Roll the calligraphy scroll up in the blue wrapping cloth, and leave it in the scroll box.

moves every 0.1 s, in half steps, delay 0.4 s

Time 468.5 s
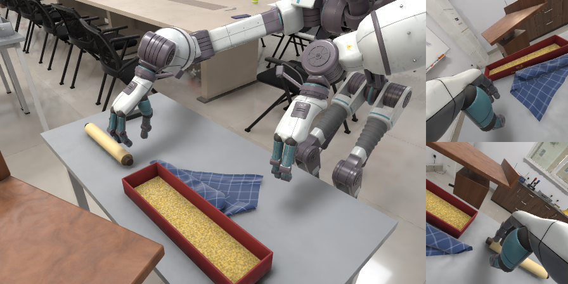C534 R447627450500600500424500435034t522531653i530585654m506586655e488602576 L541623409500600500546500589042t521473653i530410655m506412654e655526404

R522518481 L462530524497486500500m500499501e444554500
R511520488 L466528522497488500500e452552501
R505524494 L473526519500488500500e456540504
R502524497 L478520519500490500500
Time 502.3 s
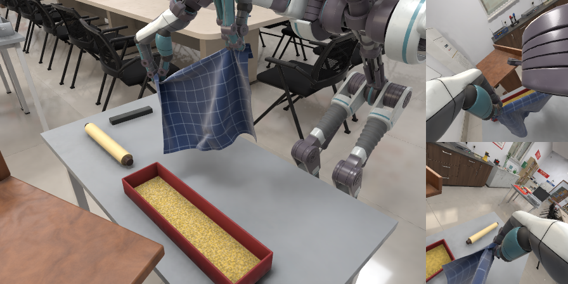C534 R466580452500600500409500541000t520551653i531564655m505561655e495534555 L512548414500600500569500572000t519451654i529437655m505440654e642515411

hold
hold
hold
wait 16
R497500500e502492501 L497506498
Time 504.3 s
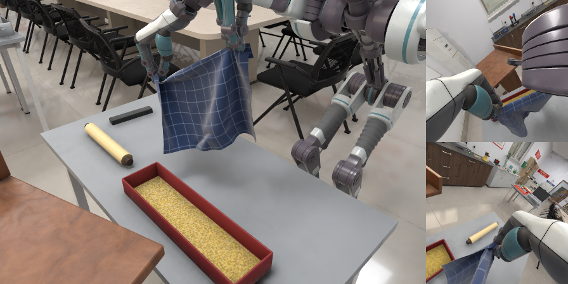C534 R466580452500600500409500541000t520551653i531564655m505561655e495534555 L512548414500600500569500572000t519451654i529437655m505440654e642515411

R496500502e505484504 L495514494500502500500
R495500504e505482504 L492522491
R493502502e505486504 L491526488500502500500
R492498501e503488502 L490524487499504502500
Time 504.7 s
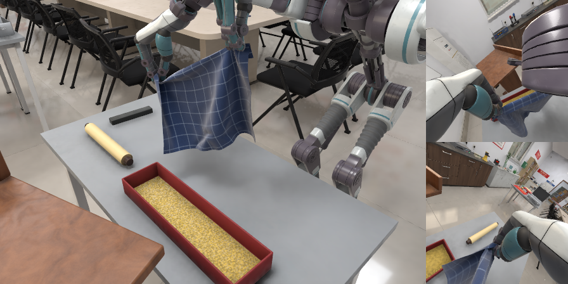C534 R466580452500600500409500541000t520551653i531564655m505561655e495534555 L512548414500600500569500572000t519451654i529437655m505440654e642515411

R493502502 L491530486
R492500504 L488530486500504500500
R492500507 L488536486500504500500
R491500506 L485536486500504500500
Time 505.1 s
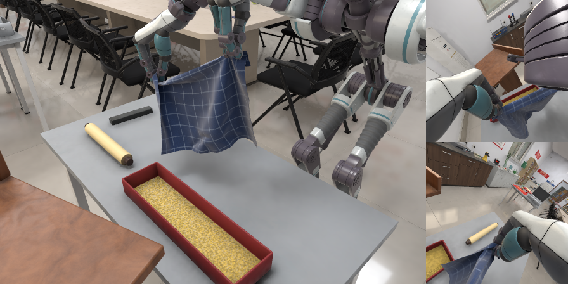C534 R465580452500600500409500541000t520551653i531564655m505561655e496530556 L510552413500600500570500572000t519451654i529437655m505440654e642517411

R492500504 L487536485500504500500e492524491
R492500504 L488534486499504502500
R492500504 L488534486499504502500
R494500505 L490532487500504500500
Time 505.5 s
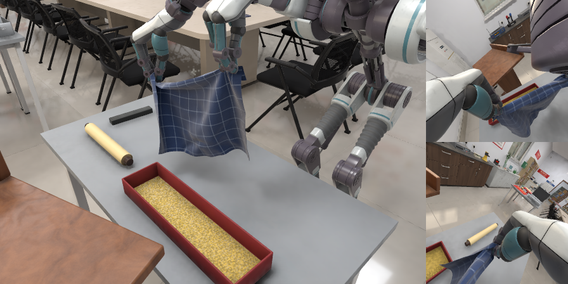C534 R463581453500600500409500541000t520551653i531564655m505561655e495530557 L508560409500600500572500569000t519451654i529437655m505440654e640521409

R492500507 L488530489500504500500
R494502505 L490528487
R495502504499500502500 L491526488500502500500
R495500504 L493522490
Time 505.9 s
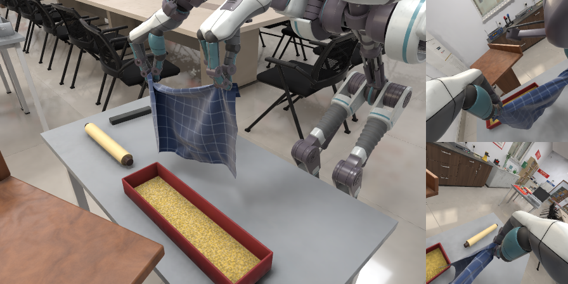C534 R461581454500600500409500540000t520551653i531564655m505561655e495530558 L505567406500600500574500567000t519451654i529437655m505440654e639526407

L495518494499502502500
R499498502 L497510498499502502500
hold
hold
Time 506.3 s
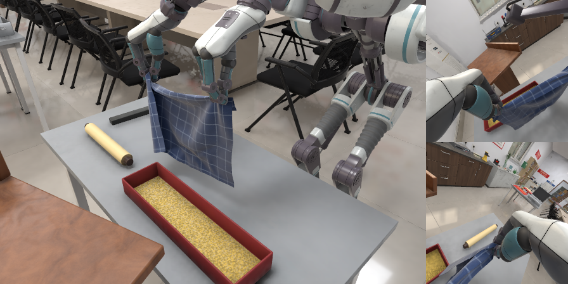C534 R460581455500600500409500540000t520551653i531564655m505561655e495531559 L503573403500600500576500565000t519451654i529437655m505440654e638528407

hold
hold
hold
hold
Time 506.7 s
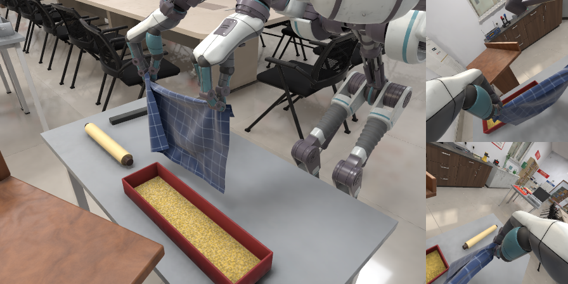C534 R460581455500600499409500540000t520551653i531564655m505561655e495531559 L502575403500600499576501565000t519451654i529437655m505440654e638529406

hold
hold
hold
hold
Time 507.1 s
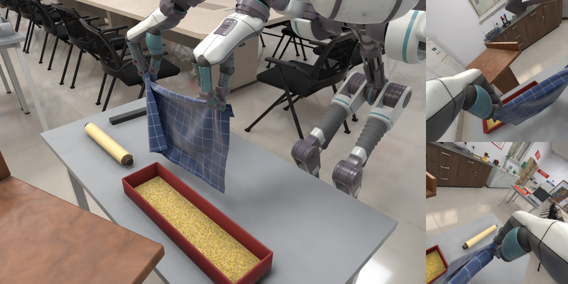C534 R460581455500600500409500540000t520551653i531564655m505561655e495531559 L502575403500600499576501565000t519451654i529437655m505440654e638529406

hold
hold
hold
hold
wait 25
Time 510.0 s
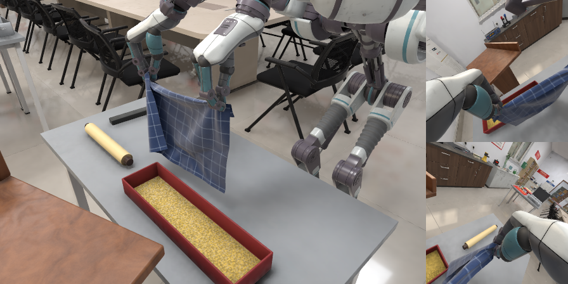C534 R460581455500600500409500540000t520551653i531564655m505561655e495531559 L502575403500600499576501565000t519451654i529437655m505440654e638529406

hold
hold
hold
hold
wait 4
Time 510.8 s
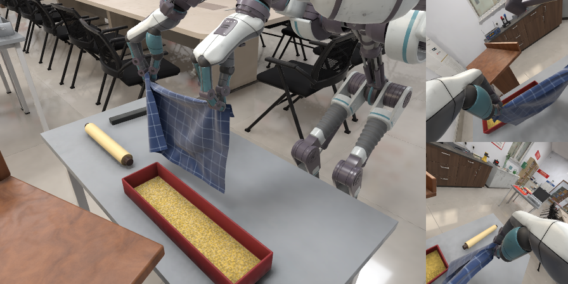C534 R460581455500600500409500540000t520551653i531564655m505561655e495531559 L502575403500600499576501565000t519451654i529437655m505440654e638529406

hold
hold
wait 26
R504500498 L505484504
R510500497 L510470510500498500500e503492502
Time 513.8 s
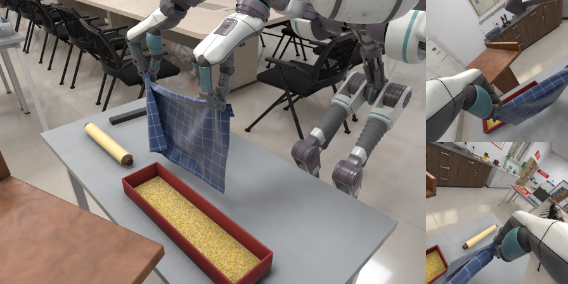C534 R460581455500600500409500540000t520551653i531564655m505561655e495531559 L502575403500600499576501565000t519451654i529437655m505440654e638529406

R515500497 L515458514500496500500
R517500498 L516458515501496498500
R518500496501500498500 L515454517501496498500
R518502496 L517456518500496500500
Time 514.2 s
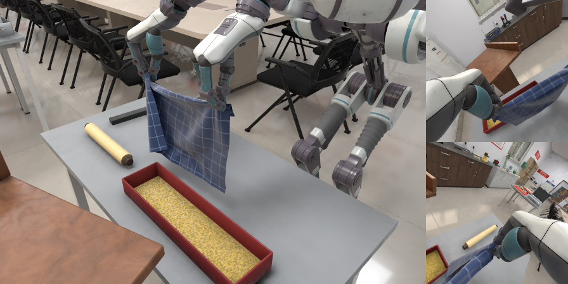C534 R460581455500600500409500540000t520551653i531564655m505561655e495531559 L503574403500600499576501565000t519451654i529437655m505440654e638528407

R518504496e504492498 L516458515500496500500
R520504497 L518460513501496498500
R520504497 L517466518501496498500e506486505
R518508499 L517470518500496500500e508490503
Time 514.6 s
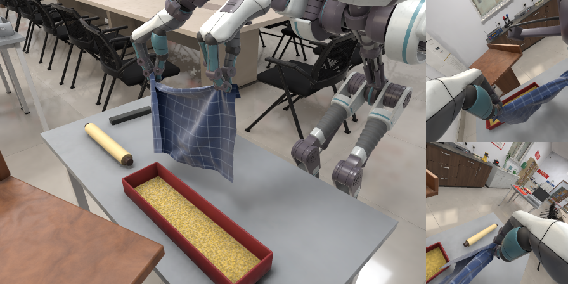C534 R464581454500600500408500540000t520551653i531564655m505561655e495531558 L506564407500600500574500567000t519451654i529437655m505440654e640523408

R517508501 L513474515
R516508502 L513478512500498500500
R513510502 L514488511501498498500
R510512503 L513494510
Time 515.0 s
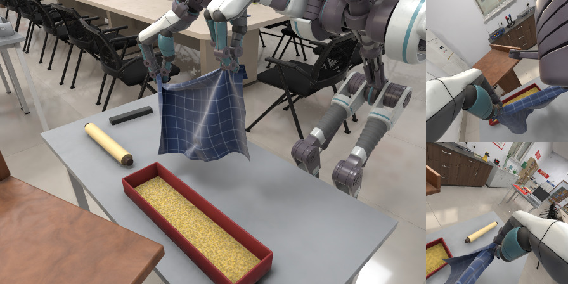C534 R468582454500600500408500540000t520551653i531564655m505561655e495530558 L510556410500600500572500569000t519451654i529437655m505440654e642520409

R509516504 L511506508
R508522506 L510516507
R505528506 L510526507
R504532505 L507532508
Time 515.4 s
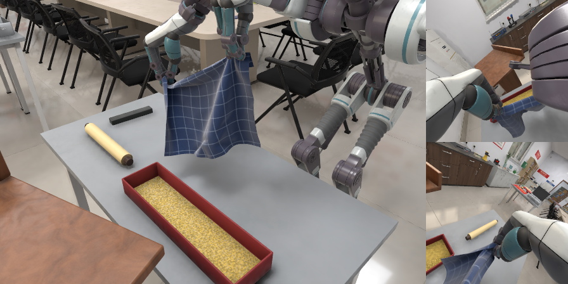C534 R471584454500600500409500540000t520551653i531564655m505561655e495530558 L513552413500600500571500571000t519451654i529437655m505440654e644518410

R502530504 L504532505
R500528503e497506500 L502528504
R502526501 L502526501e502514491
R503524500 L501524498e500516493
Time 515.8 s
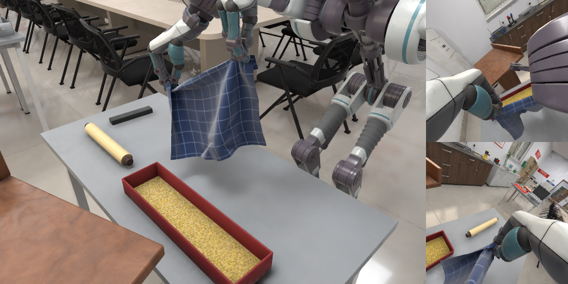C534 R473589456500600500409500540000t520551653i531564655m505561655e493534559 L515556415500600500571500571000t519451654i529437655m505440654e646519409

R501526498 L501526498e502514494
R501524498 L501524498e501510496
R500520500 L500520500e501508496
R502520501 L500520500
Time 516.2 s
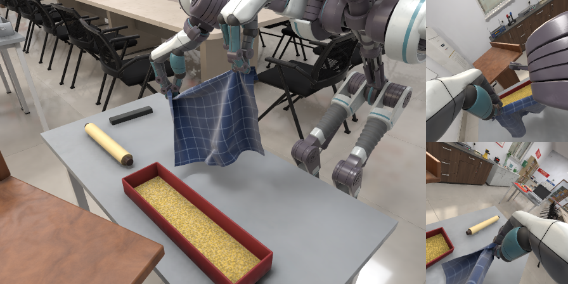C534 R473594456500600500409500540000t520551653i531564655m505561655e493535559 L515561416500600500571500571000t519451654i529437655m505440654e647520408

R500518500 L500518500
R500518500 L498518499
R500516500 L498516499
R498512499 L500512500
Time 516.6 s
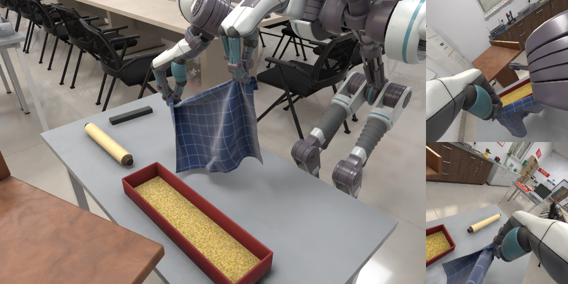C534 R473599456500600500408500540000t520551653i531564655m505561655e492537559 L516566415500600500571499571000t519451654i529437655m505440654e647523406

R498506499 L502506501
R500502500
hold
hold
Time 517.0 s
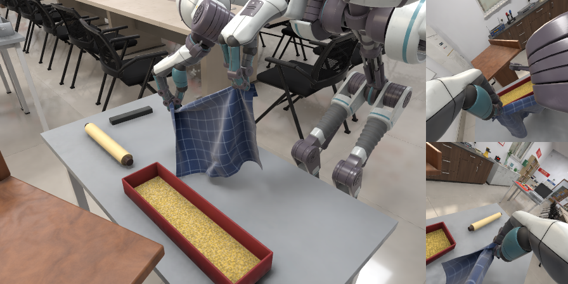C534 R473603456500600500409500540000t520551653i531564655m505561655e492539559 L515570415500600500571499571000t519451654i529437655m505440654e647524406

hold
hold
hold
R500502500
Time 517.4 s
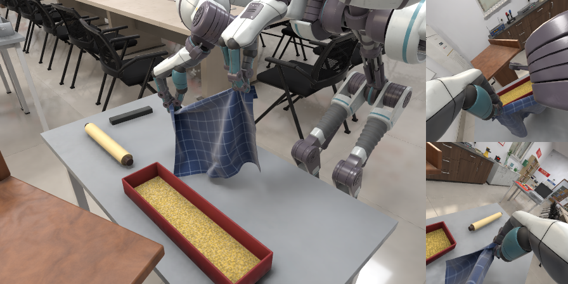C534 R473604456500600500408500540000t520551653i531564655m505561655e492540559 L516571415500600500571500571000t519451654i529437655m505440654e647524406

hold
hold
hold
hold
hold
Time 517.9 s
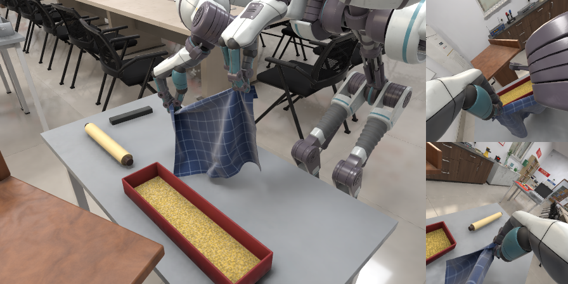C534 R473604456500600500409500540000t520551653i531564655m505561655e492540559 L516571415500600500571500571000t519451654i529437655m505440654e647524406

hold
hold
hold
hold
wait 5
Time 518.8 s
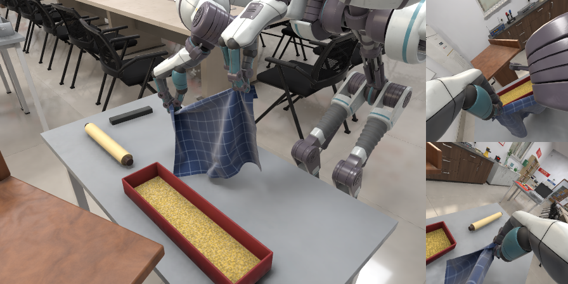C534 R473604456500600500409500540000t520551653i531564655m505561655e492540559 L516571415500600500571500571000t519451654i529437655m505440654e647524406

hold
hold
hold
hold
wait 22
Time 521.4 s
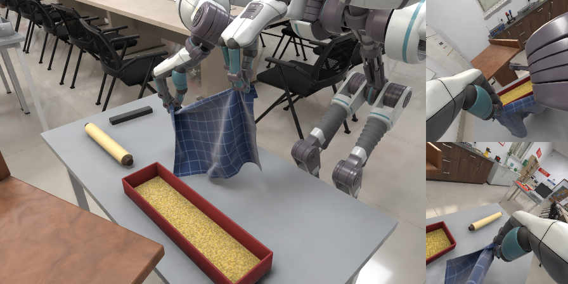C534 R473604456500600500409500540000t520551653i531564655m505561655e492540559 L516571415500600500571500571000t519451654i529437655m505440654e647524406

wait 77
R504502498 L498504493
R508506496 L495506486
R512510494500498500500 L495510481500502500500
R514510491 L494512478
R516508489500498500500 L497512475499504502500
R516508489 L496512472
R516506489500498500500 L496514469500504500500
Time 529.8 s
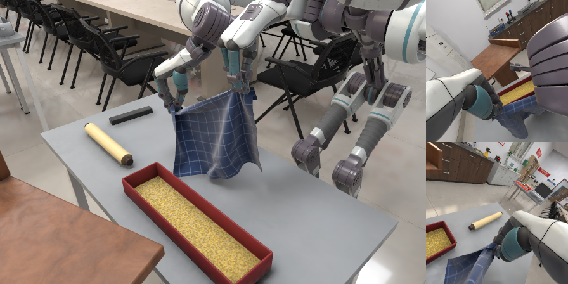C534 R474605455500600500408500540000t520551653i531564655m505561655e492541558 L515572413500600500571499570000t519451654i529437655m505440654e647525405

R518504489e507494488 L494514468500504500500e500520493
R518502489500498500500e508486486 L497516468500504500500
R521500489e510482487 L498516466500504500500
R522500487500496500500e512478484 L498514466500506503500
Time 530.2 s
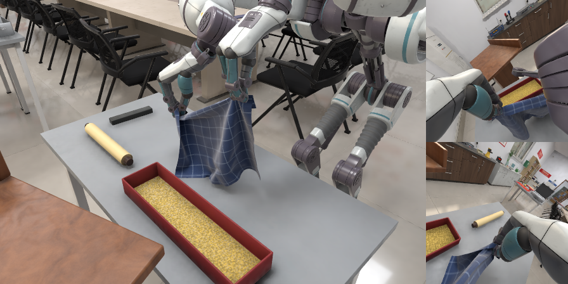C534 R477607453500600500408500539000t520551653i531564655m505561655e492541556 L514574409500600500573500569000t519451654i529437655m505440654e647527405

R522504487e512482484 L499518464500506500500
R519498485500496500500e510486487 L501514463500506500500
R522502487e507496485 L503518467
R522502487500496500500 L503518467499504502500
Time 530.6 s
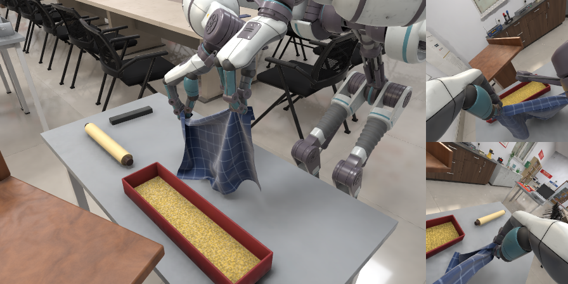C534 R482608451500600500407500537000t520551653i531564655m505561655e494538553 L513578401500600500575500566000t519451654i529437655m505440654e648532403

R522502487500496500500 L503518467499506502500
R520504490501496498500 L503522467500506500500
R517500488500496500500 L501518468500506500500
R517502488500496500500 L502518474500506500500
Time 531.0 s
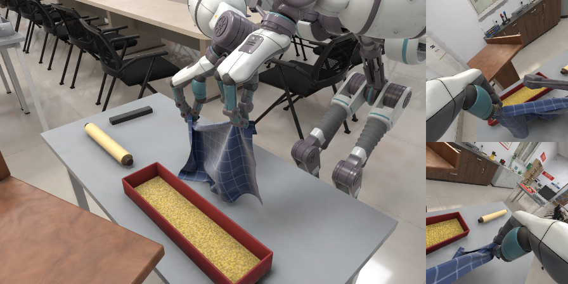C534 R486608448500600500406500535000t520551653i531564655m505561655e496536551 L514581394501600500577499563000t519451654i529437655m505440654e649534402

R518502489500494500500 L501516476
R516500492500494500500 L503514477499504502500e504516495
R515498494500496500500e504494495 L503514480499504502500e504518495
R513500492500496500500e505494494 L503512482500504500500
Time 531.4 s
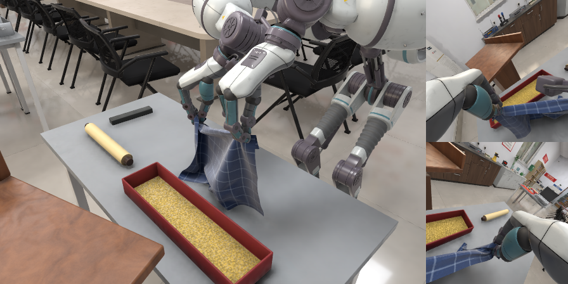C534 R491608445500600501405500532000t520551653i531564655m505561655e497536548 L514585387500600500580500560000t519451654i529437655m505440654e651536401

R510498493e504494495 L501508486
R507502498 L502508491
hold
hold
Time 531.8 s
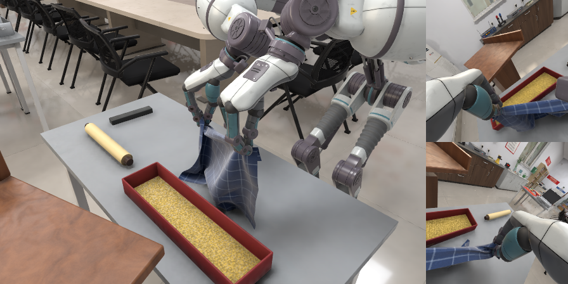C534 R495608443500600501404500528000t520551653i531564655m505561655e498536546 L514589382500600500582500557000t519451654i529437655m505440654e652540400

hold
hold
hold
hold
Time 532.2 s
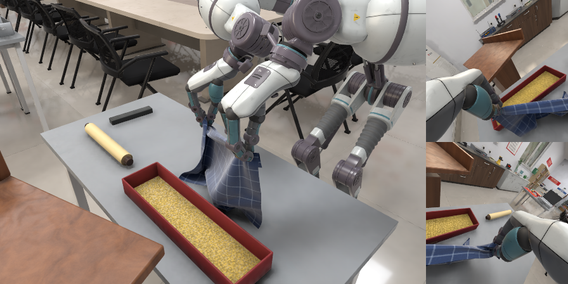C534 R496608443500600501404500527000t520551653i531564655m505561655e498536546 L515590380500600500583500556000t519451654i529437655m505440654e652540399

hold
hold
hold
hold
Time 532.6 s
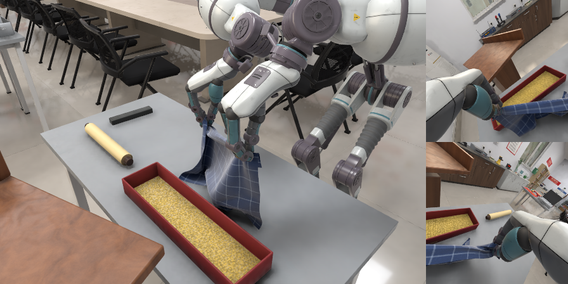C534 R496608443500600501404500527000t520551653i531564655m505561655e498536546 L515590380500600500583500556000t519451654i529437655m505440654e652540399

hold
hold
hold
hold
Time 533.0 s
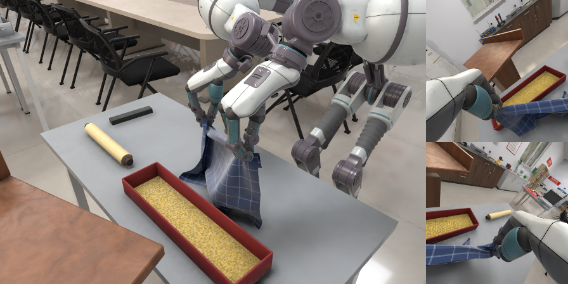C534 R496608443500600501404500527000t520551653i531564655m505561655e498536546 L515590380500600500583500556000t519451654i529437655m505440654e652540399

hold
hold
hold
hold
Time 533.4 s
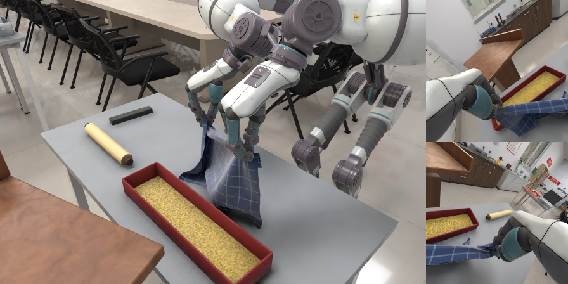C534 R496608443500600501404500527000t520551653i531564655m505561655e498536546 L515590380500600500583500556000t519451654i529437655m505440654e652540399

hold
hold
hold
hold
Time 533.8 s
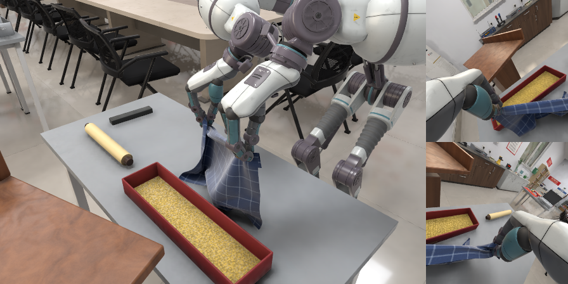C534 R496608443500600501404500527000t520551653i531564655m505561655e498536546 L515590380500600500583500556000t519451654i529437655m505440654e652540399

hold
hold
hold
hold
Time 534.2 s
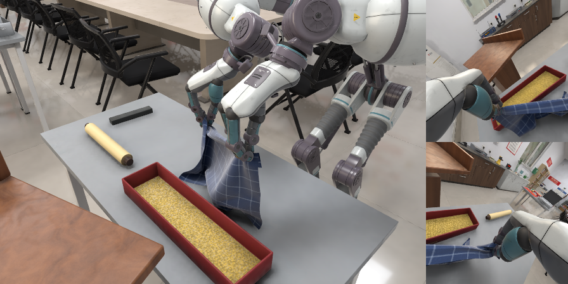C534 R496608443500600501404500527000t520551653i531564655m505561655e498536546 L515590380500600500583500556000t519451654i529437655m505440654e652540399

hold
hold
hold
hold
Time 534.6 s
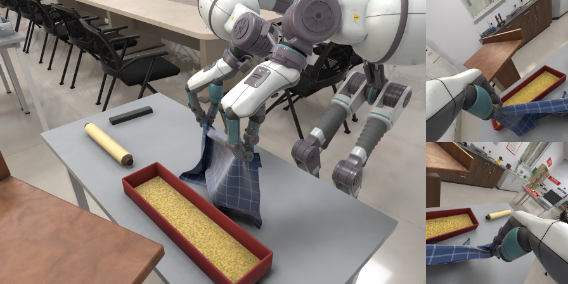C534 R496608443500600501404500527000t520551653i531564655m505561655e498536546 L515590380500600500583500556000t519451654i529437655m505440654e652540399

hold
hold
hold
hold
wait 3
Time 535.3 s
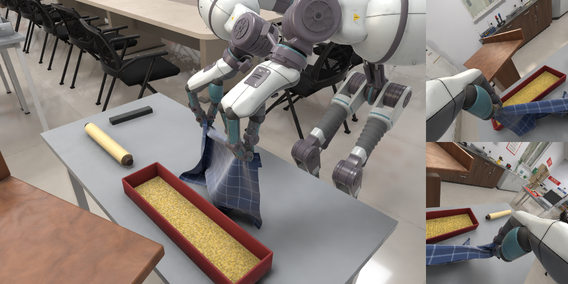C534 R496608443500600501404500527000t520551653i531564655m505561655e498536546 L515590380500600500583500556000t519451654i529437655m505440654e652540400

hold
hold
hold
hold
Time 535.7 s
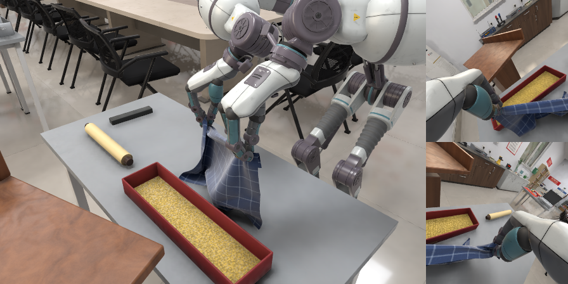C534 R496608443500600501404500527000t520551653i531564655m505561655e498536546 L515590380500600500583500556000t519451654i529437655m505440654e652540400

hold
hold
hold
hold
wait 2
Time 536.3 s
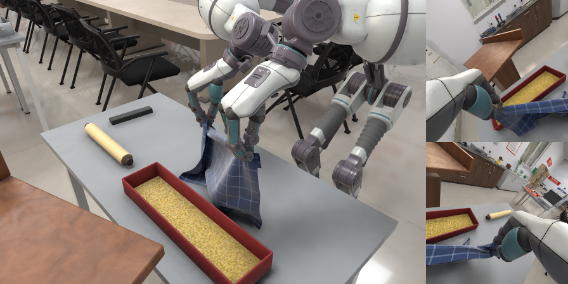C534 R496608443500600501404500527000t520551653i531564655m505561655e498536546 L515590380500600500583500556000t519451654i529437655m505440654e652540399

hold
hold
hold
hold
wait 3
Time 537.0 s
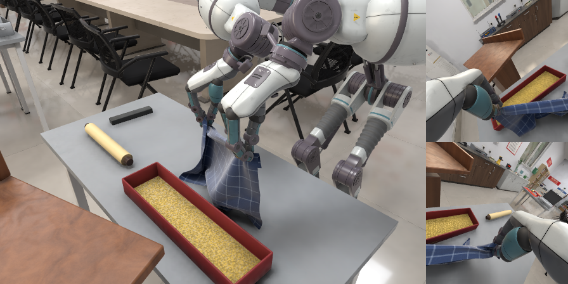C534 R496608443500600501404500527000t520551653i531564655m505561655e498536546 L515590380500600500583500556000t519451654i529437655m505440654e652540399

hold
hold
hold
hold
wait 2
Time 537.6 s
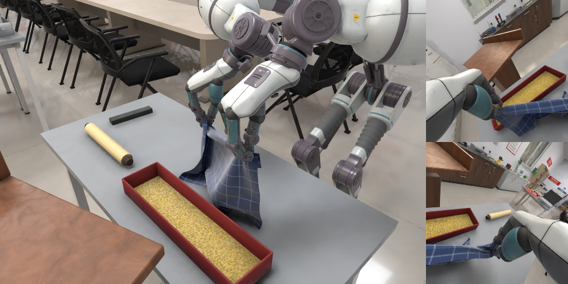C534 R496608443500600501404500527000t520551653i531564655m505561655e498536546 L515590380500600500583500556000t519451654i529437655m505440654e652540399

hold
hold
hold
hold
hold
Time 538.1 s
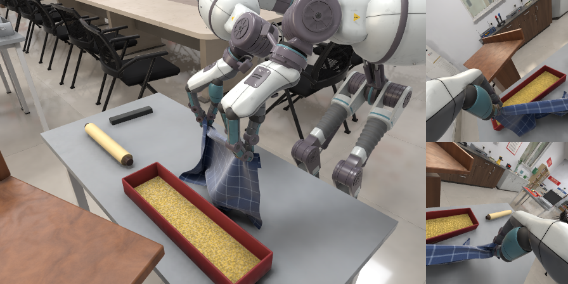C534 R496608443500600501404500527000t520551653i531564655m505561655e498536546 L515590380500600500583500556000t519451654i529437655m505440654e652540399

hold
hold
hold
R502492497500498500500 L510496503
